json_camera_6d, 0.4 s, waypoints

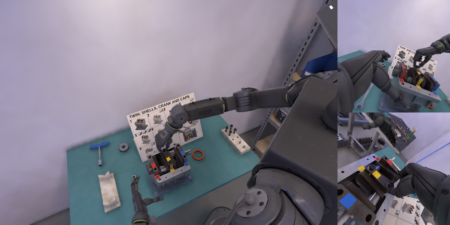R -21 178 876, 4 69 72, -85 41 -34, 5, tips 13 27 105, 13 53 105, 6 38 58, -8 34 52, -18 33 48. L -75 307 751, 52 -33 79, 79 54 -30, 81, tips 12 25 95, 18 -104 95, 3 -104 96, -10 -104 93, -24 -101 75. Base. Camera 976, -4 -70 -72
{"right": {"position": [-0.021, 0.178, 0.876], "rotation": [0.527, 0.596, -0.606, -0.849, 0.405, -0.340], "gripper": 0.005, "thumb": [0.013, 0.027, 0.105], "index": [0.013, 0.053, 0.105], "middle": [0.006, 0.038, 0.058], "ring": [-0.008, 0.034, 0.052], "little": [-0.018, 0.033, 0.048]}, "left": {"position": [-0.075, 0.307, 0.751], "rotation": [0.326, -0.775, -0.542, 0.788, 0.539, -0.297], "gripper": 0.081, "thumb": [0.012, 0.025, 0.095], "index": [0.018, -0.104, 0.095], "middle": [0.003, -0.104, 0.096], "ring": [-0.010, -0.104, 0.093], "little": [-0.024, -0.101, 0.075]}, "base": [0.000, 0.000, 0.000]}

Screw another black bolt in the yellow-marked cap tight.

{"right": {"position": [-0.021, 0.178, 0.875], "rotation": [0.527, 0.596, -0.606, -0.849, 0.405, -0.339], "gripper": 0.005, "thumb": [0.002, 0.029, 0.105], "index": [0.023, 0.051, 0.105], "middle": [0.006, 0.038, 0.058], "ring": [-0.008, 0.034, 0.051], "little": [-0.018, 0.033, 0.048]}, "left": {"position": [-0.075, 0.308, 0.751], "rotation": [0.326, -0.775, -0.542, 0.788, 0.539, -0.297], "gripper": 0.081, "thumb": [0.013, 0.026, 0.094], "index": [0.018, -0.104, 0.095], "middle": [0.004, -0.105, 0.096], "ring": [-0.010, -0.105, 0.093], "little": [-0.024, -0.100, 0.076]}, "base": [0.000, 0.000, 0.000]}
